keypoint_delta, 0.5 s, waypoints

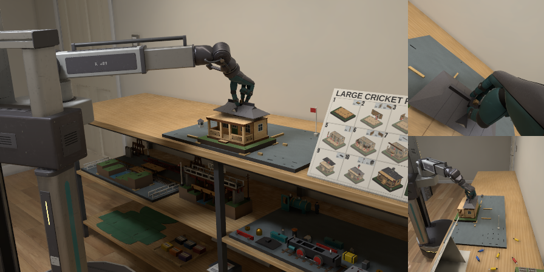R 127 376 1797, -2 100 0, 77 1 64, 18, tips 15 30 122, 24 62 123, 6 64 122, -8 29 64, -17 31 56. Base. Camera 550, -1 27 96, 100 5 0

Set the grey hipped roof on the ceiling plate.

R500502500515501510493499490t502509497i499496499m500496498r500500499l501500501 B500500500
